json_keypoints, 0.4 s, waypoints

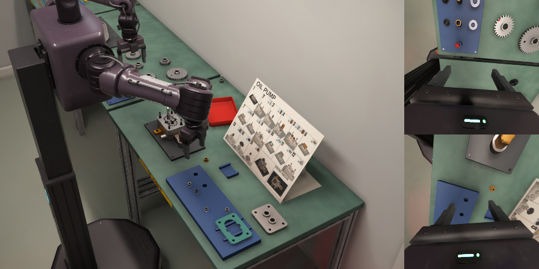R 368 -237 101, 1 1 -100, 92 39 1, 80. L 371 355 171, 0 0 -100, 100 1 0, 98. Base. Camera -247 -1406 1256, 37 68 -63, 87 -49 0
{"right": {"points": [367.5, -238.3, 221.0, 322.2, -256.7, 100.6, 414.2, -218.0, 101.5]}, "left": {"points": [370.5, 354.7, 291.3, 429.6, 355.0, 171.4, 312.1, 354.0, 171.1]}, "base": [0.0, 0.0, 0.000]}

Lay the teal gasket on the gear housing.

{"right": {"points": [358.5, -339.3, 211.1, 300.2, -356.1, 90.9, 417.4, -322.0, 91.3]}, "left": {"points": [370.9, 354.1, 291.5, 429.6, 353.8, 171.5, 312.1, 354.4, 171.5]}, "base": [0.1, 0.1, 0.001]}
